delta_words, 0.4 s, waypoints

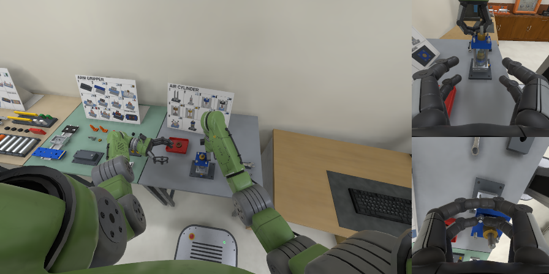R 28 678 381, 0 100 0, 11 0 -99, 0, tips 19 -5 129, 18 4 129, -18 12 131, -18 -12 131. L -193 669 386, 96 26 -14, -14 0 -99, 72, tips 18 44 147, 18 -44 147, -18 -43 147, -18 44 146. Base. Camera 828, 0 81 59, 100 0 0

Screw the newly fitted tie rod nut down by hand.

R right 0 tipaway 0 open 11t500490501i500511501m500503499r500497499 L right 0 close 1t500500500i500500500m500500500r500500501 B500500500
